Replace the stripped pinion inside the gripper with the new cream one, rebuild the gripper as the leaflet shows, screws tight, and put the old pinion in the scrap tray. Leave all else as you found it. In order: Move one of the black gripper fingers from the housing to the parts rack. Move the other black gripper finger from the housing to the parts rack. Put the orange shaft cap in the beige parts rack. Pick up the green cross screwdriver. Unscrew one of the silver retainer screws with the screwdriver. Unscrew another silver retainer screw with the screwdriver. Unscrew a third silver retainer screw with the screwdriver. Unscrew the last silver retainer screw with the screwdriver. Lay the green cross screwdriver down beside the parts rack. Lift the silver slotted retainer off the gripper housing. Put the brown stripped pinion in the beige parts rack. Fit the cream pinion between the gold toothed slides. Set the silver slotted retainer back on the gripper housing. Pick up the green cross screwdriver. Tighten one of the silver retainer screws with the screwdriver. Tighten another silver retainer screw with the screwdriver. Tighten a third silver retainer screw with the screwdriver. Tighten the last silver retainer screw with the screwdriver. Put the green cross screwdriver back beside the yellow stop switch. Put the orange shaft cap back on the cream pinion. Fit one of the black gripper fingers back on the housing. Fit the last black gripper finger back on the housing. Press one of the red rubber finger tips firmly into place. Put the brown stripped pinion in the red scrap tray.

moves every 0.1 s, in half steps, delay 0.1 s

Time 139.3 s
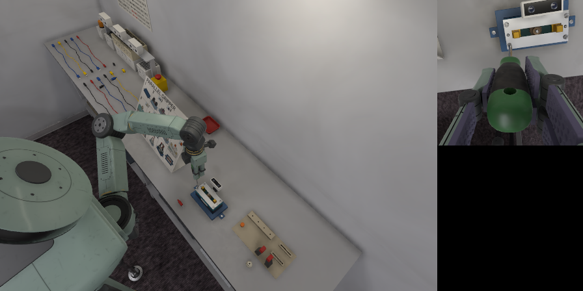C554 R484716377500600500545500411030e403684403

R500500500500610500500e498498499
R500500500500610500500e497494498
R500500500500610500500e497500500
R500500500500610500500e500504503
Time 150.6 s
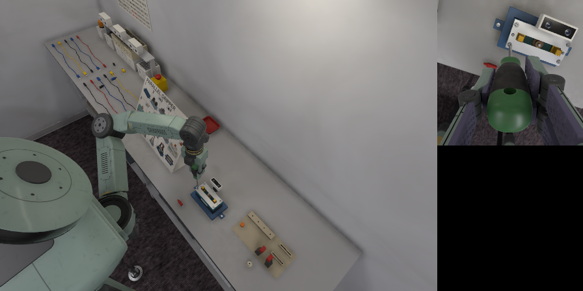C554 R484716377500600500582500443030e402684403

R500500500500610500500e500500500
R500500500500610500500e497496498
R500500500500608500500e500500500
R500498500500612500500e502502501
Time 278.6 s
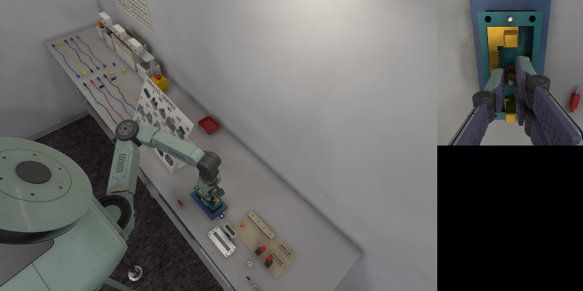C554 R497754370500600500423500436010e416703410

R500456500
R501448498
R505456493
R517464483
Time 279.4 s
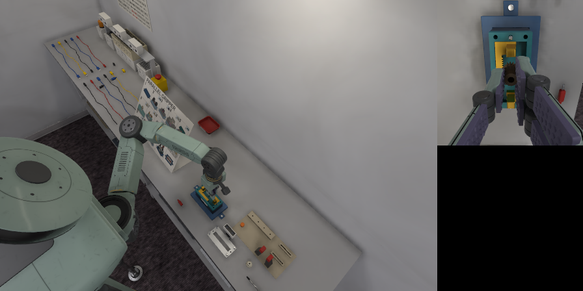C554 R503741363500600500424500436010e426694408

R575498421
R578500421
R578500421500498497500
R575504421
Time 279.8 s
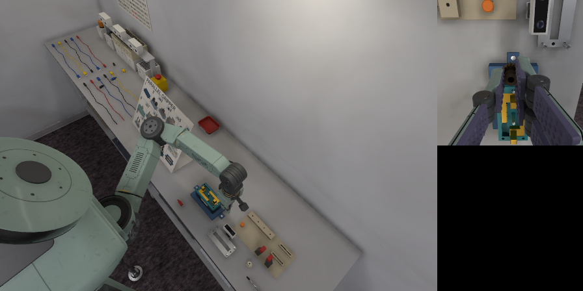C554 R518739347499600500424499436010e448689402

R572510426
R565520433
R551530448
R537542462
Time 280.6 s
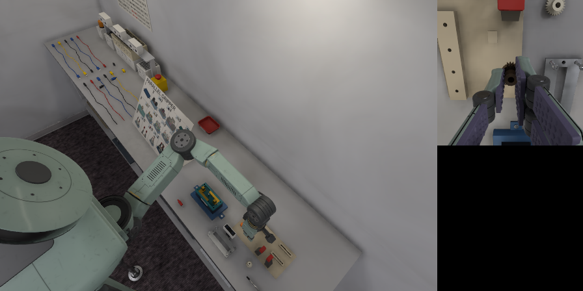C554 R539752325500600500424500435010e475692389

R500566500
R500550500
R499534502
R499518502
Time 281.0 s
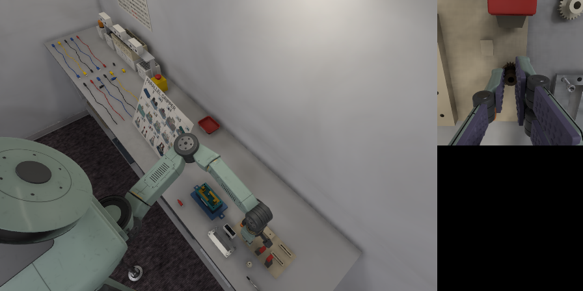C554 R539765325500600500424500435010e476698390

hold
hold
R500500500500500500515
hold
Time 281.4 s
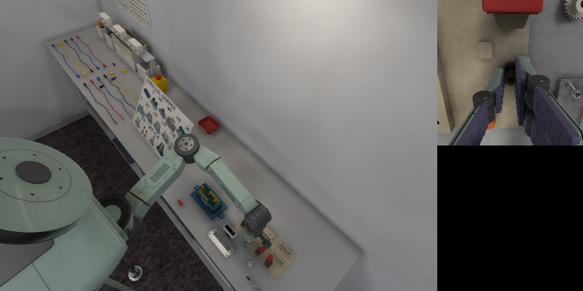C554 R539767325500600500424500435010e476699390

hold
hold
hold
hold
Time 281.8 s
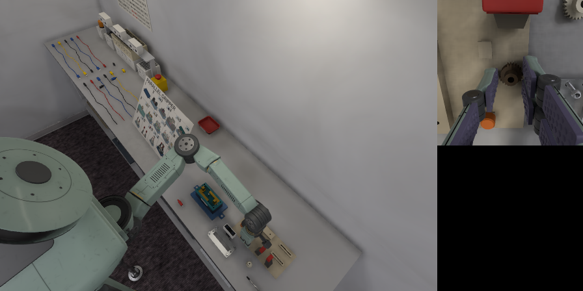C554 R539767325500600500424500435026e476699390

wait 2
R500476500
R500450500
R501428498
R500422497
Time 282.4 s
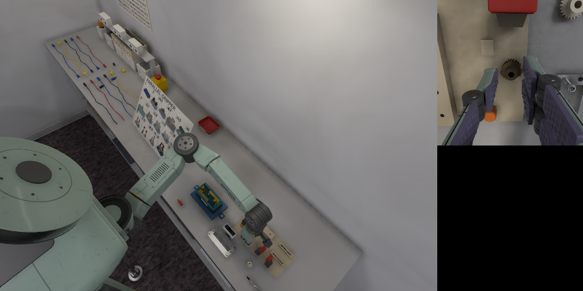C554 R539762325500600500424500435026e476697390

R501426488
R499436477
R499454463
R499468450
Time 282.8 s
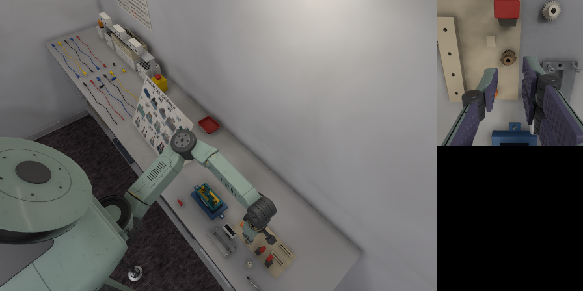C554 R539747323500600500424500435026e475690387

R497486434502502501500
R497500424
R497514432
R497524449
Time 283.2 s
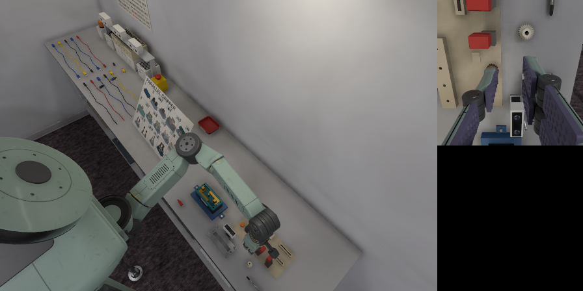C554 R538743310500600501424500436026e482686380

R499534470
R499542484
R501546496
R501542498
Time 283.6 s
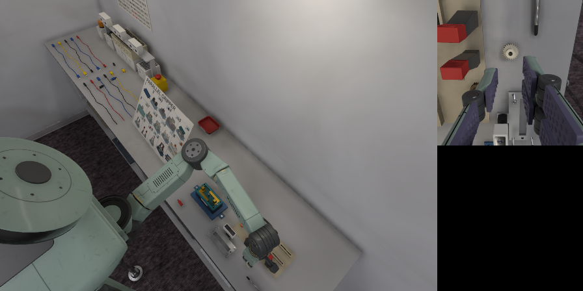C554 R538750302500600501424500435026e486688376

R500528500
hold
hold
hold
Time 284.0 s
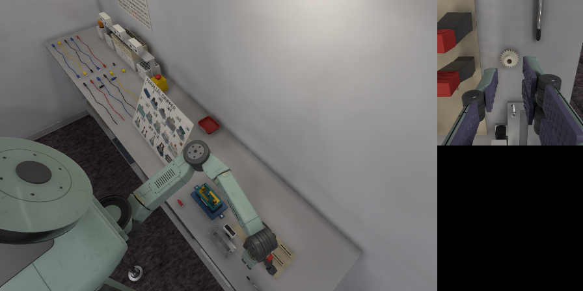C554 R538756302500600500424500436026e487691376

hold
R502516501
R502534501e507526505
R503546500e507528505
R501548498e505524503
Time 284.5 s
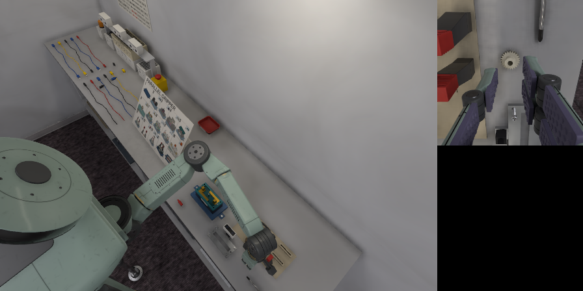C554 R538759302500600501424500435026e488693377

R498542499
R498534499
R500520500
R500508500498500499500
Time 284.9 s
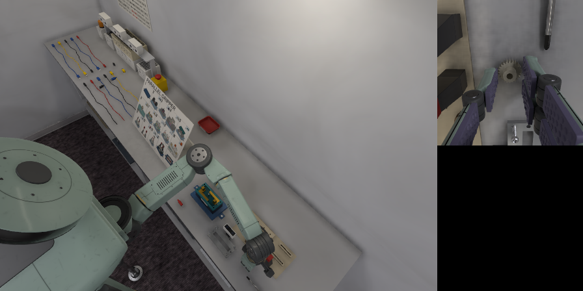C554 R538768302500600501424500436026e489697377

hold
hold
R500498500500500500474
hold
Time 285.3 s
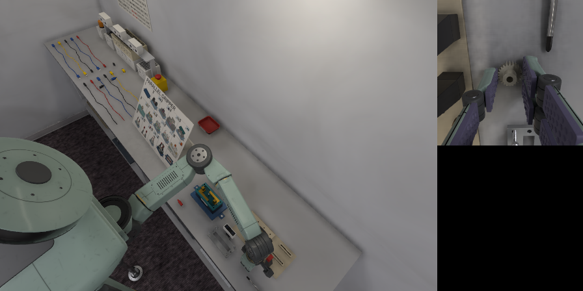C554 R538769302500600500424500436026e489698377

hold
hold
hold
hold
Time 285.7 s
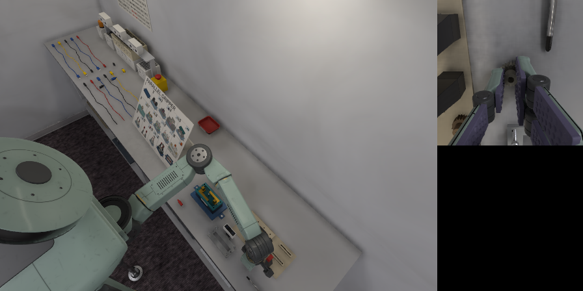C554 R538769302500600500424500436011e489698377

hold
hold
hold
hold
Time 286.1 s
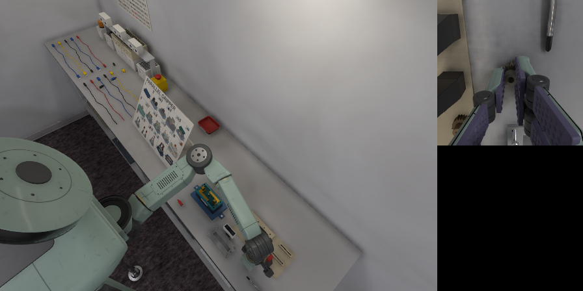C554 R538769302500600500424500436010e489698377

R500478500
R500450500
R500420500
R500404500
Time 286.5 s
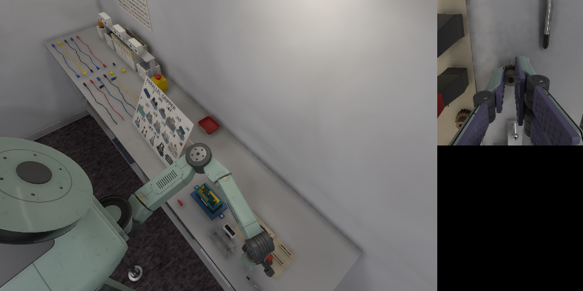C554 R538764302501600500424500436010e488696377

R500400500
R502410501
R498432506
R494452513
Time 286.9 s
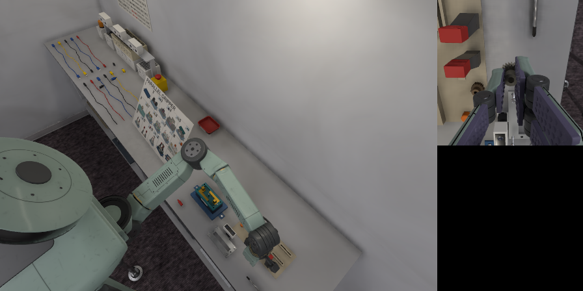C554 R538744302501600500423500436010e486687376

R484474526
R475486539
R463496559
R451498576
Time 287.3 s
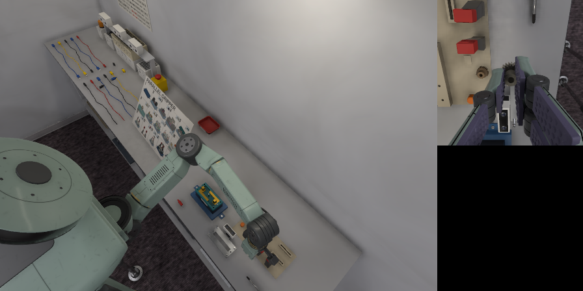C554 R535737307501600500424500436010e481684379

R445502588
R441500593
R441500593
R443500592
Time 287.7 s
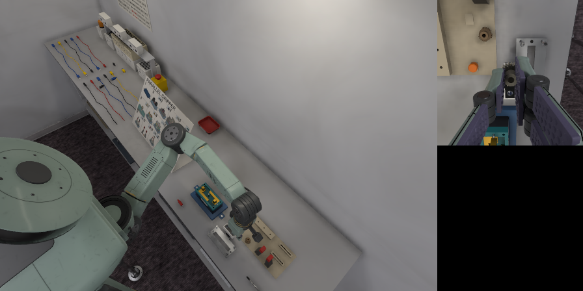C554 R524737325501600500424501436010e465685393

R440502595e407526549
R443500592
R442502596
R443500594
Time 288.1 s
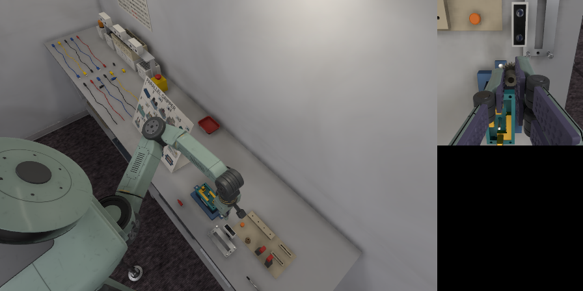C554 R512737344501600500424501436010e445690404

R444500590
R447500585e401494506
R457502568e419482497
R467500550
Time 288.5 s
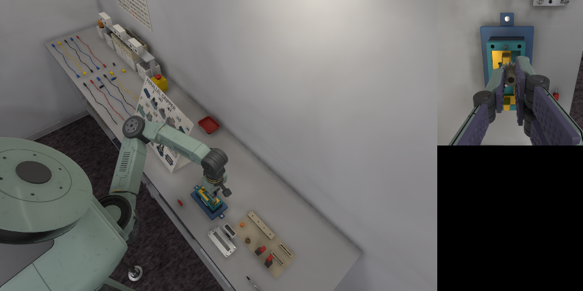C554 R501737363501600499424500436010e424693408

R484500526
hold
hold
hold
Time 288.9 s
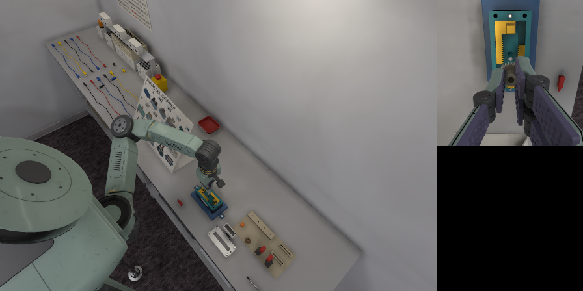C554 R496737370501600500424500436010e416693408

R503522500
R503542500
R503548500500498500500
R500540500
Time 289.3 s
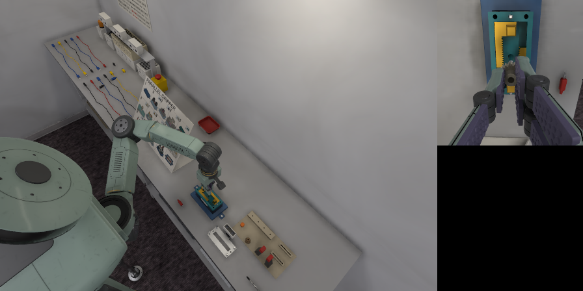C554 R497741370500600500424500436010e416694408

R500526500500500500500
R500508500
hold
hold
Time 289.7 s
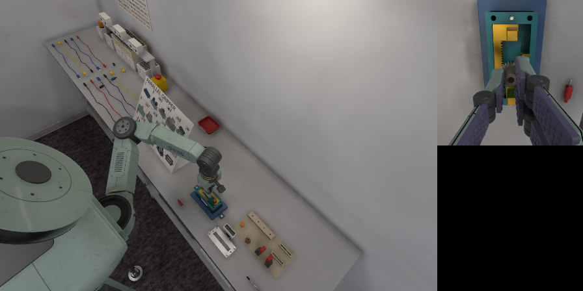C554 R497747370500600500424500435010e416697409

R500502500
R500506500
R500508500
R500510500
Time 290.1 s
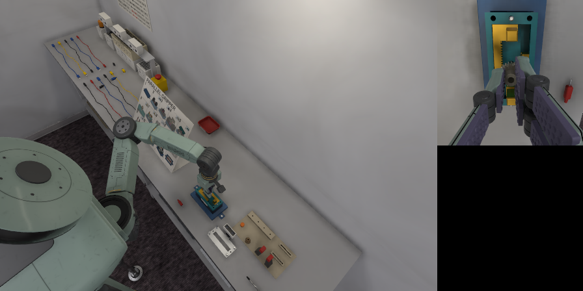C554 R497747370500600500424500435010e416697409

R500510500
R500510500
hold
hold
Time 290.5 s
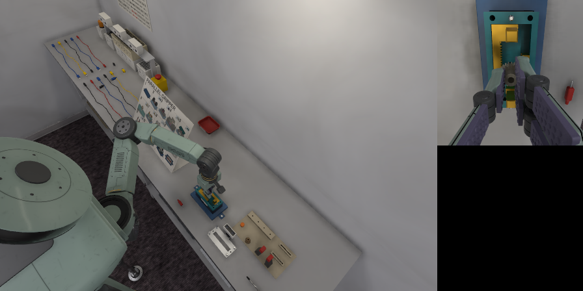C554 R497749370500600500424500435010e416698409

hold
hold
R500510500
R500518500
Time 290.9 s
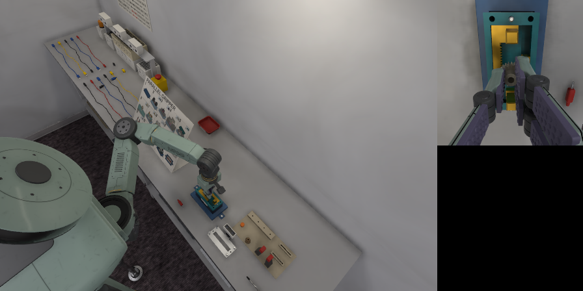C554 R497750370500600500424500435010e416698409

R500520500
R500516500
R500512500
R500512500
